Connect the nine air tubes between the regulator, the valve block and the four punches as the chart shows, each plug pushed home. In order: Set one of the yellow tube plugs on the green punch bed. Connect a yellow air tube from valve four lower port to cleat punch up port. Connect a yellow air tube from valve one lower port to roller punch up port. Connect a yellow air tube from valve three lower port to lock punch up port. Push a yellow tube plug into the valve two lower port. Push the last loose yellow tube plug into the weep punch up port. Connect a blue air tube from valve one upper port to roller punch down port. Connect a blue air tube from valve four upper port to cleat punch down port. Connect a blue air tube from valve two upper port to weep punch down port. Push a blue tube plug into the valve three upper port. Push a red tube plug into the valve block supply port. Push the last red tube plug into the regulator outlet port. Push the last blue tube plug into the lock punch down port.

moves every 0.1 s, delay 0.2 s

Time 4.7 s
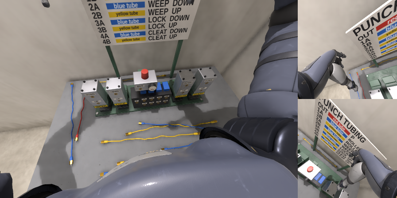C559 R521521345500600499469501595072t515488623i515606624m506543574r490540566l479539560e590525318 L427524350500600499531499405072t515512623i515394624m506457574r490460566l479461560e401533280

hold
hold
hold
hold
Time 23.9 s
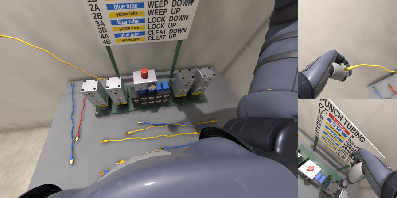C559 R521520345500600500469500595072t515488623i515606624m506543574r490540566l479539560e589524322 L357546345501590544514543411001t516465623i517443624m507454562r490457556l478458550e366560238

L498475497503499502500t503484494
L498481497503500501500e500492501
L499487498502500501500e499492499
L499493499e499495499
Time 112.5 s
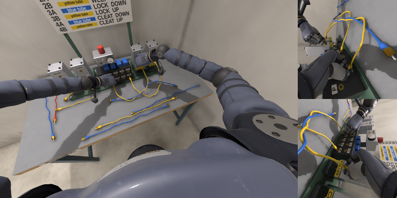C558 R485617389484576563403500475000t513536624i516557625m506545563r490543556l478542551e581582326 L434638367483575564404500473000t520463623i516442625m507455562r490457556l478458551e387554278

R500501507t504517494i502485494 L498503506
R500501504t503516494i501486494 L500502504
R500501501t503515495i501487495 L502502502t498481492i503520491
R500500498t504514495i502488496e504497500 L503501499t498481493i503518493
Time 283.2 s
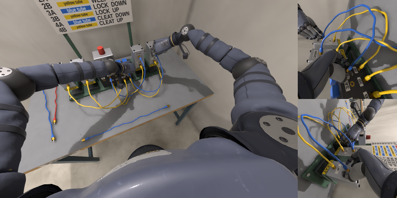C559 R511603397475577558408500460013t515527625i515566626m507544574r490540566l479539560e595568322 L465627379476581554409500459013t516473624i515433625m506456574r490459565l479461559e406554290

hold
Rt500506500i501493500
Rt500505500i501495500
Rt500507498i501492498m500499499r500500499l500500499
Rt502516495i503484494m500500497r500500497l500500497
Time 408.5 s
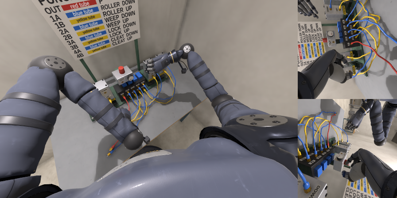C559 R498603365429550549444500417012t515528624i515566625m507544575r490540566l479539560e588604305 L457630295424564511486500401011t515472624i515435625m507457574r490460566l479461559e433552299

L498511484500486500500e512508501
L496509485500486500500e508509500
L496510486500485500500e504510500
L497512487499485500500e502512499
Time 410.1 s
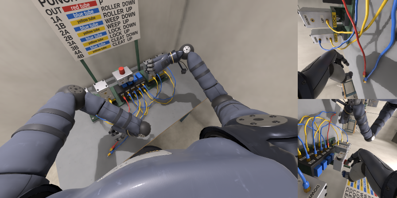C559 R498604365429550549444500417012t515528624i515566625m507544575r490540566l479539560e588605304 L450656276444564448568500427011t515472624i515435625m507457574r490460566l479461559e432577295

L497511497500491500500e492511494
L497508498500494500500e497504498
L499504499500496500500
L500501499
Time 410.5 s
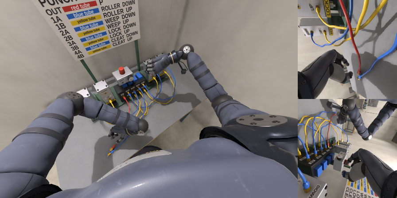C559 R498604365429550549444500417012t515528624i515566625m507544575r490540566l479539560e588605304 L449662274453564439579500438011t515472624i515435625m507457574r490460566l479461559e428583292

hold
hold
L500502500501501500500
L501505500500502500500
L502507499500502500500
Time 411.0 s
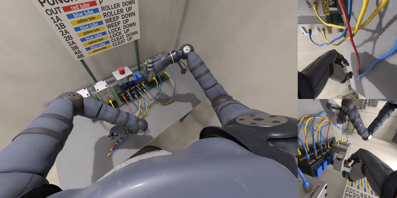C559 R498604365429550549444500417012t515528624i515566625m507544575r490540566l479539560e588605305 L448662273454564438580500440011t515472624i515435625m507457574r490460566l479461559e427583291

L502509498500502500500e501509496
L501511498500503500500e500513494
L500512498500503500500e499513493
L500512498e499512493
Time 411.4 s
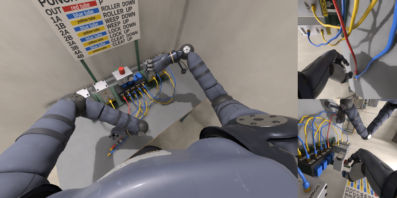C559 R498604365429550549444500417012t515528624i515566625m507544575r490540566l479539560e588605305 L449665273452564440578500438011t515472624i515435625m507457574r490460566l479461559e429586291

L499512498e499511493
L497510496
L496508494
L494504492
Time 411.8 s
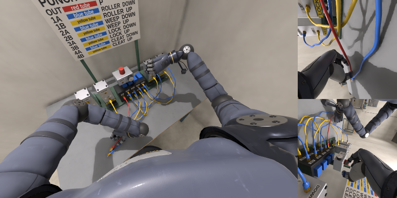C559 R498604365429550549444500417012t515528624i515566625m507544575r490540566l479539560e588605305 L449671272451564441577500436011t515472624i515435625m507457574r490460566l479461559e429591288

L493501490
L493500490t500500501
L493500490
L495500492
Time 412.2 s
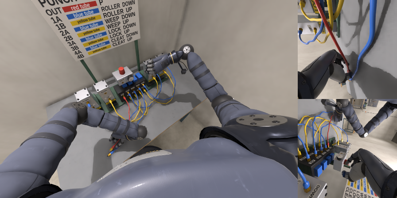C559 R498605365429550549444500417012t515528624i515566625m507544575r490540566l479539560e588605304 L446673269451564441577500436011t515472624i515435625m507457574r490460566l479461559e427593286

L497500495
hold
hold
Lt500500499
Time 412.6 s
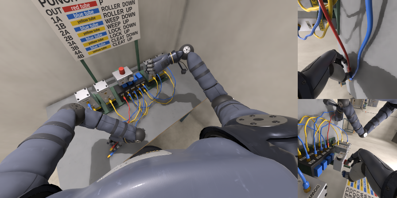C559 R498605365429550549444500417012t515528624i515566625m507544575r490540566l479539560e588605304 L444673266451564441577500436011t515472625i515435625m507457574r490460566l479461559e425594285

hold
hold
hold
hold
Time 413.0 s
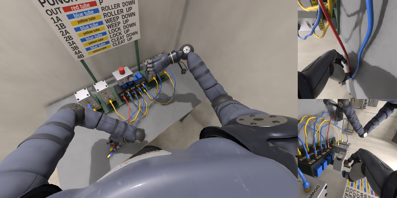C559 R498605365429550549444500417012t515528624i515566625m507544575r490540566l479539560e588605304 L444673266451564441577500436011t515471624i515435625m507457574r490460566l479461559e425594285

L501499499
L502499499t500497501i501508501
hold
Lt500496500i500505500
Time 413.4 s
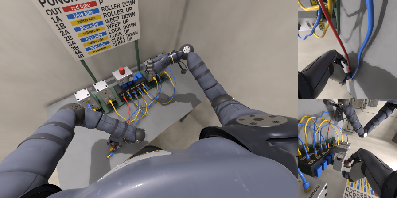C559 R498605365429550549444500417012t515528624i515566625m507544575r490540566l479539560e588605304 L444673265451564441577500436011t515471624i515435625m507457574r490460566l479461559e425594285

Lt500494500i500503500
Lt500496499i500505499
Lt501489496i502514495m500500498r500500498l500500498
Lt502482493i504521491m500500497r500500497l501500497
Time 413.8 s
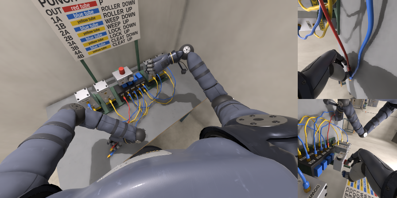C559 R498605365429550549444500417012t515528624i515566625m507544575r490540566l479539560e588605304 L445673265451564441577500436004t515468625i516442626m507456574r490460566l479461559e425594285

Lt502485495i503516494m500500497r500500497
Lm500500497r500500497l501499497
Lt502483494i502517493m500500497r500500497
L500497500t502484495i502516493m500500497r500500497l500500498
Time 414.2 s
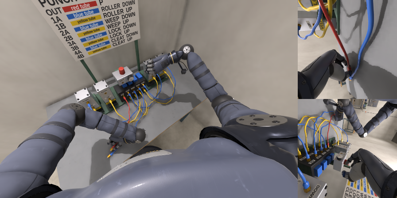C559 R498605365429550549444500417012t515528624i515566625m507544575r490540566l479539560e588605304 L445673265451564441577500436001t515467624i517444625m507456571r490460564l479461557e425594285

L501492501500501500500t502485495m500500497r500500497l500500498
L503486502500502500500i501515494m500500497l500500498e501491506
L504481503500503500500t502486495i502514494m500500497r500499497l500499498e504484510
L506478505501506499500m500500497l500499498e507480513
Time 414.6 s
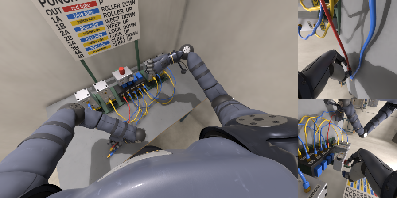C559 R498605365429550549444500417012t515528624i515566625m507544575r490540566l479539560e588605304 L445671266450564441576500436001t515467624i517444625m507456567r490460560l479460554e425593285

L508477509501508499500m500499498e510478514
L510478511501509499500t503483495i503516494m500499498r500499499l500499499e513478513
L511479513501510499500t503481493i503518492e513479512
L512480512501511498500t503480493i503519492r500499499e513479511
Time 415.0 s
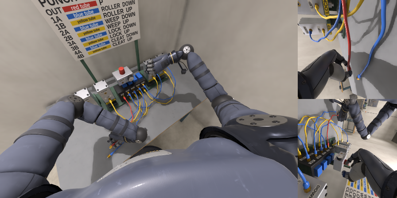C559 R498604365429550549444500417012t515528624i515566625m507544575r490540566l479539560e588605305 L447662268446565446571500429002t515467624i516445625m507456564r490459557l479459552e427585291

L512479511501511498500t503481493i503518492r499499499e513479510
L511480511501510499500t503482494e512479508
L510482512501510499500r500499499e512481507
L510484512500511499500t503483494i503517493
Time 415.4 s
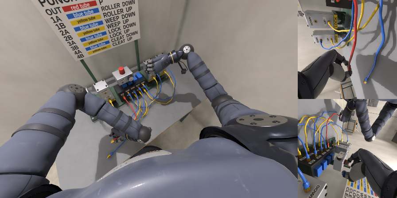C559 R498604365429550549444500417012t515528624i515566625m507544575r490540566l479539560e588605305 L452653274440568457558500419002t514466624i518444625m507455563r490458556l478459551e433575296

L508487512500511500500t503483495i503516494
L508488512500511500500t503484495
L508489513500511500500i503515494
L508490513500511501500t503486495
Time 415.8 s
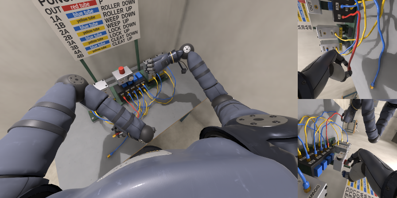C559 R498604365429550549444500417012t515528624i515566625m507544575r490540566l479539560e588605305 L456645280435569468544500410002t515467624i516444625m507455563r490457556l478459551e438567298

L507491513501511501500t503487496i502514495
L507491512500511501500i501513495e504491501
L506491513500511501500e501492501
L506491513500511501500e500492501
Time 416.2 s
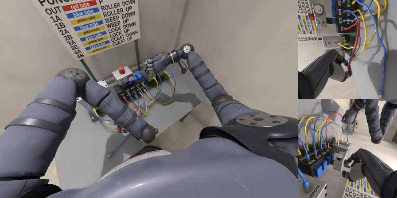C559 R498604365429550549444500417012t515528624i515566625m507544575r490540566l479539560e588605305 L459641286430568479529500404002t515467624i517444626m507455563r490457556l478459551e441561300

L506492513500511501500e499493501
L506491513500511501500t502487496i502512495e498494500
L506491512500511501500e496495500
L506490512500511501500e495494500
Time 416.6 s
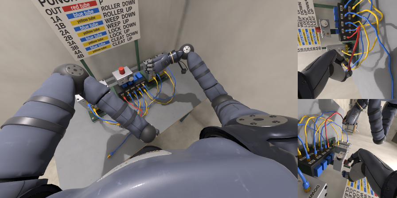C559 R498604365429550549444500417012t515528624i515566625m507544575r490540566l479539560e588605305 L462637292426567491512500401002t515467624i516444626m507455563r490457556l478459551e442558300

L506490513500511501500t503486496i503514495e494495500
L506491514500511501500t503484495i503516494e493495500
L506491515500511501500i503517493e491495500
L506491515500511500500i502516493e490495499
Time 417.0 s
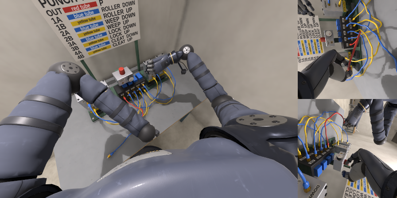C559 R498605365429550549444500417012t515528624i515566625m507544575r490540566l479539560e588605305 L465633299424565503495500400002t515467624i516444625m507455563r490457556l478459551e440556300

L505493514501511500500t502485495i501515494e488497499
L504494515501511500500e486500498
L502495516500511501500e483499498
L502495517500511500500e482499497
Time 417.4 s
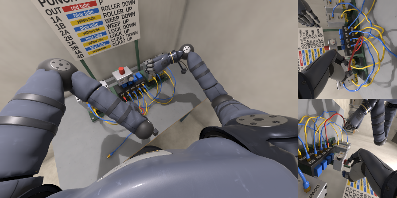C559 R498604365429550549444500417012t515528624i515566625m507544575r490540566l479539560e588605304 L467629306425565516479500402002t515467624i517445625m507455563r490457556l478459551e435554299

L502495516500511500500e481500496
L501495516500511500500t503486496i502514495e482496496
L501495516500511499500
L501495516500511499500t503487496
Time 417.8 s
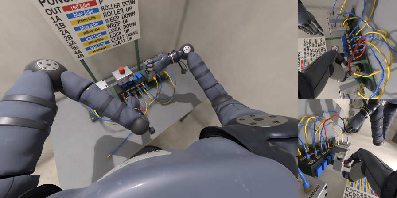C559 R498605365429550549444500417012t515528624i515566625m507544575r490540566l479539560e588605304 L469627313429564528463499407002t515467624i516444625m507455563r490457556l478459551e428555298

L501494517501511500500i502513495e482494496
L502495517500511500500t502488496i502512495e478502493
L502496516500511500500t502489497e477503493
L501495517500511499500i502511496e478502492
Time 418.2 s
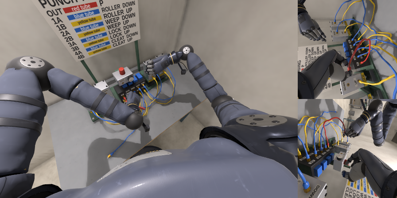C559 R498605365429550549444500417012t515528624i515566625m507544575r490540566l479539560e588605304 L469625321434564540448500415002t515467624i516444626m507455563r490457556l478459551e421551297

Re500498500 L501495518500511499500t502486496i502513495e476503490
L499495519500511500500t503485495i503514494e478501490
L497496520501512500500e481493491
L496497520501511499500
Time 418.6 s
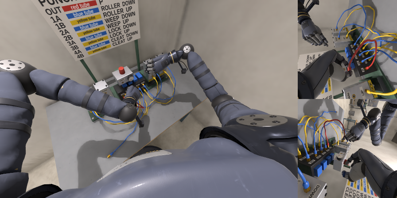C559 R498604365429550549444500417012t515528624i515566625m507544575r490540566l479539560e588604305 L470623328441564549436500423003t515467624i516444625m507455563r490457556l478459551e412551293

L494499519500510499500t503484495i502516494
L493500516500508500500t503482494i502518493
L493498512500506500500i502519492
L496499507500504500500t503483494i500518492
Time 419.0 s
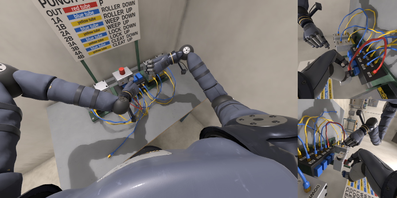C559 R498605365429550549444500417012t515528624i515566625m507544575r490540566l479539560e588605304 L469623338451564559423500436002t515467624i518444625m507455563r490457556l478459551e404549289

Lt505485495
Lt508488496i494515493
L500500500500500499500t510487496i500513494
Lt508486496i501512495
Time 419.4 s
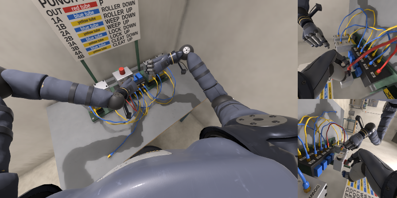C559 R498605365429550549444500417012t515528624i515566625m507544575r490540566l479539560e588605304 L467622342455564562419500441001t511466623i518445626m507455563r490457556l478459551e402547287

Lt505486496i502511496
Lt502484495i502513495
Lt502483494i503514494
L500499500t501484495
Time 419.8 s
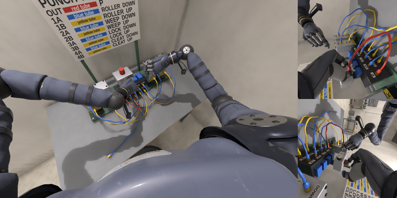C559 R498605365429550549444500417012t515528624i515566625m507544575r490540566l479539560e588605304 L467622342455564562419500441002t518468624i516445625m507455563r490457556l478459551e401548287

L499499501t502485495
L498499502501499501500t502483494i502517493
L497500503t503482494i502518493
L497500503501498501500t503481493i502518492
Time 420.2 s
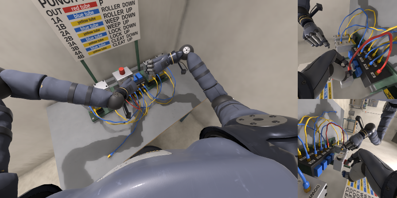C559 R498605365429550549444500417012t515528624i515566625m507544575r490540566l479539560e588605304 L467622342455564562419500441002t517467624i518444625m507455563r490457556l478459551e401548287

L496500503501498501500
L497499503501499501500t503483494
L497499503501498501500
L497500503501498501500t507487496i495515493
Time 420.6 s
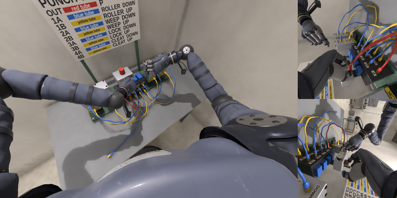C559 R498605365429550549444500417012t515528624i515566625m507544575r490540566l479539560e588605304 L466622344453562562421500439001t515466624i523445625m507455563r490457556l478459551e401548287

L498501503501499501500t507492498i494509496
L498500503501499500500t506494498i496507497
L498500502501499500500t504492498i500506498
Lt501491498
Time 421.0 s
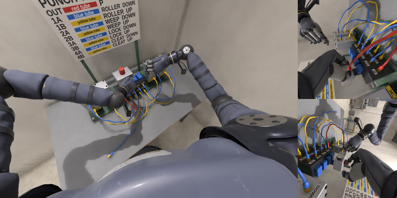C559 R498605365429550549444500417012t515528624i515566625m507544575r490540566l479539560e588605304 L464622345450561562422499438002t515467624i517445625m507455563r490457556l478459551e402548287

L500500500t501489497i501508497
Li501509497
Lt502489497
hold
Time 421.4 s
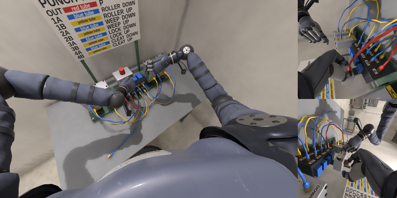C559 R498605365429550549444500417012t515528624i515566625m507544575r490540566l479539560e588605304 L464622346450560562422500437003t517468624i516444625m507455563r490457556l478459551e402549287

L501500501i502510497
L502500502t502489497
L501499502e502496501
L499499502
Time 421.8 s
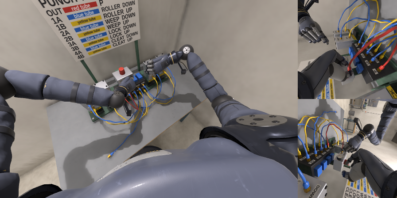C559 R498605365429550549444500417012t515528624i515566625m507544575r490540566l479539560e588605304 L464622346450560562422500437003t516467624i516444625m507455563r490457556l478459551e402549288

L498499502
L497499502t502490497i501509496
Li501510496
L497501502t501489497i501511496
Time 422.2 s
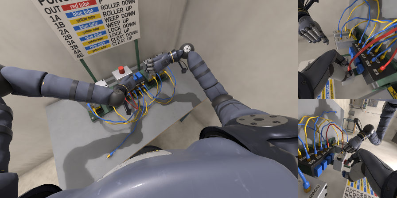C559 R498603365428550549444500417012t515528624i515566625m507544575r490540566l479539560e588604305 L464620347450560562422500437003t516467624i517444626m507455563r490457556l478459551e402546288

L497501503t502485495i502514495
L496501503t502482494i503517493
L496501503
L495500503t502483494i502516493
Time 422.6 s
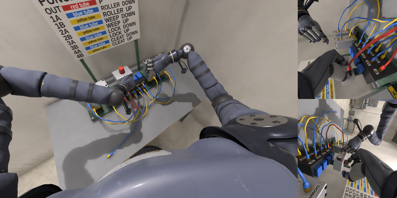C559 R498603365429550549444500417012t515528624i515566625m507544575r490540566l479539560e588604305 L463620347450560562422500437002t516467624i516444625m507455563r490457556l478459551e402546288

hold
hold
hold
L496501503t502481493i503517493
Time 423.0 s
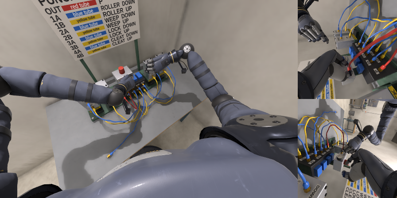C559 R498603365428550549444500417012t515528624i515566625m507544575r490540566l479539560e588604305 L463620347450560562422500437002t516467624i516445625m507455563r490457556l478459551e401546288

L496502503i503518492
L495502505
L494502506
L493501506
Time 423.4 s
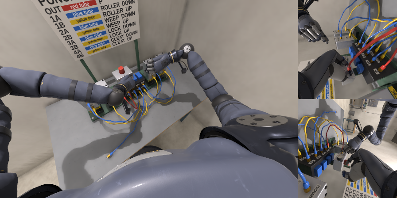C559 R498603365428550549444500417012t515528624i515566625m507544575r490540566l479539560e588604305 L463620347450560562422500437002t516467624i516445625m507455563r490457556l478459551e401546288

L493501506t502480493i504518492
hold
Lt501479492i500519491
Li493519490
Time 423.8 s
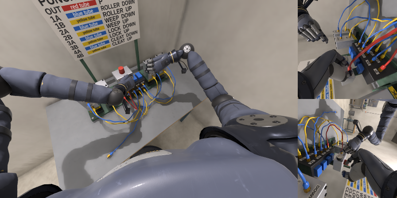C558 R498603365428550549444500417012t515528624i515566625m507544575r490540566l479539560e588604305 L462620348450560562422500437002t517467624i520445625m507455563r490457556l478459551e401546288

Lt501479492i495521490
Lt505479492i500521490
Lt506478492i501520491
Lt506479493i502518492
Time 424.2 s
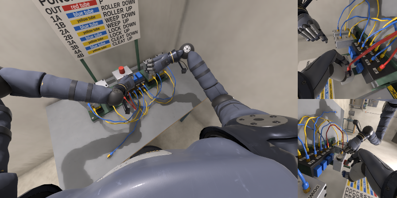C558 R498603365428550549444500417012t515528624i515566625m507544575r490540566l479539560e588604306 L462621348450561562422500437001t514466624i519446625m507455563r490457556l478459551e401547288

hold
Lt504480493i502517493
hold
Lt503481493
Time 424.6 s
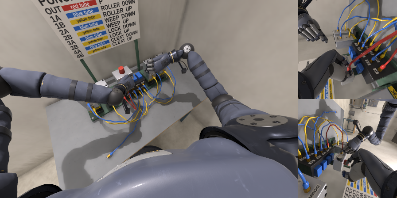C559 R498603365428550549444500417012t515528624i515566625m507544575r490540566l479539560e588604305 L462621348450561562422500437002t516467624i516446625m507455563r490457556l478459551e401547287

L496500503t501482494i498516493
Lt501483494
Lt502484495i499515494
Lt504484495i502513495
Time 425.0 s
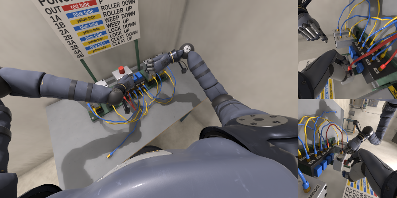C558 R498603365429550549444500417012t515528624i515566625m507544575r490540566l479539560e588604305 L462621348450561562422500437001t517467624i520445625m507455563r490457556l478459551e401546287

Li502512495
Lt503484495
Lt503485495
Lt503484495i502513495
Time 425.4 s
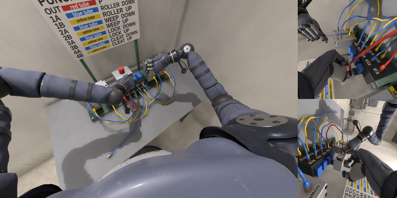C559 R498603365428550549444500417012t515528624i515566625m507544575r490540566l479539560e588604305 L462621348450561562422500437002t516467624i516445625m507455563r490457556l478459551e401547287

L495499504t503482494i502515494
L493499505t503481494i503516494
hold
L493500506
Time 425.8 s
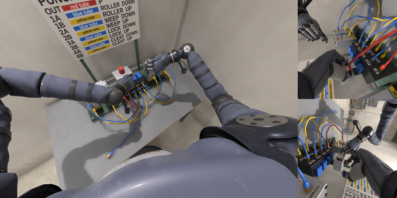C559 R498603365428550549444500417012t515528624i515566625m507544575r490540566l479539560e588604305 L462621348450561562422500438002t517467624i516445625m507455563r490457556l478459551e401546287

Lt502483494i502515494
L494500505t501485495i501514494
Lt501486495i501513495
hold
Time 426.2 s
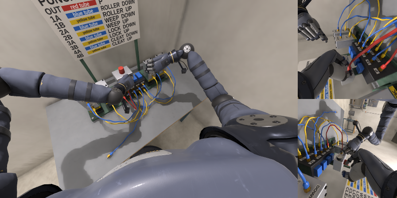C558 R498603365428550549444500417012t515528624i515566625m507544575r490540566l479539560e588604305 L462621349450561562422500438001t518466624i518445625m507455563r490457556l478459551e400546287

hold
L494499504t501484495
L495499503i501514494
L497499502
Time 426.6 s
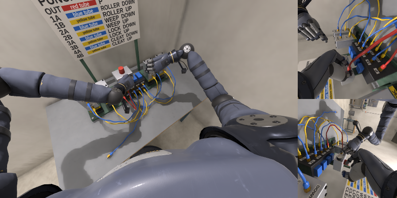C558 R498603365428550549444500417012t515528624i515566625m507544575r490540566l479539560e588604305 L462621349450561562422500438002t517467624i517445625m507455563r490457556l478459551e400546287

L498499501
L498499501
L499499500t503482494i503515494
L500499499
